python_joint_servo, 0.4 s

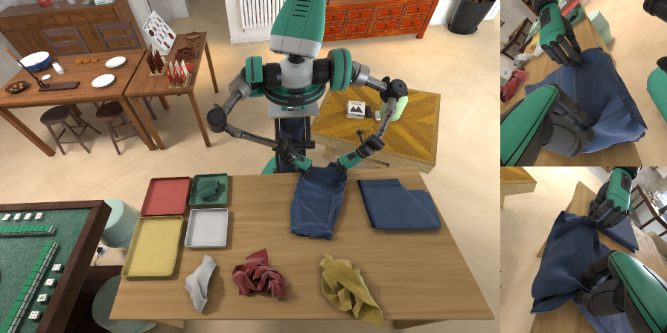R joints 80 40 -105 114 67 -33 3, 369 25 62, 2 5 -100, 23 97 5, 3, tips 14 43 123, 20 62 125, 4 61 126, -13 55 122, -28 56 109. L joints 15 69 -29 114 96 -57 -58, 374 218 65, 1 -5 -100, -20 98 -5, 0, tips 16 -35 123, 22 -47 125, 4 -47 125, -12 -47 122, -28 -49 109. Torso joints 285. Base. Camera 1131 -152 1108, -61 -8 -79, -1 100 -9
right.servo_j([1.399, 0.703, -1.828, 1.990, 1.164, -0.578, 0.057])
right.gripper.move(0.003)
right.move_thumb(0.014, 0.043, 0.123)
right.move_index(0.020, 0.062, 0.125)
right.move_middle(0.004, 0.061, 0.126)
right.move_ring(-0.013, 0.055, 0.122)
right.move_little(-0.028, 0.056, 0.109)
left.servo_j([0.254, 1.198, -0.514, 1.988, 1.676, -0.987, -1.004])
left.gripper.move(0.000)
left.move_thumb(0.016, -0.035, 0.123)
left.move_index(0.022, -0.047, 0.125)
left.move_middle(0.004, -0.047, 0.125)
left.move_ring(-0.012, -0.047, 0.122)
left.move_little(-0.028, -0.049, 0.109)
torso.move(0.285)
base.move(0.000, 0.000, 0.000)

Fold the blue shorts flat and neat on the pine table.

right.servo_j([1.408, 0.709, -1.822, 1.997, 1.175, -0.588, 0.059])
right.gripper.move(0.000)
right.move_thumb(0.018, 0.065, 0.113)
right.move_index(0.020, 0.047, 0.120)
right.move_middle(0.005, 0.053, 0.122)
right.move_ring(-0.012, 0.052, 0.120)
right.move_little(-0.028, 0.057, 0.109)
left.servo_j([0.265, 1.200, -0.508, 1.991, 1.680, -0.999, -0.992])
left.move_thumb(0.018, -0.055, 0.115)
left.move_index(0.019, -0.033, 0.118)
left.move_middle(0.005, -0.039, 0.121)
left.move_little(-0.028, -0.048, 0.109)
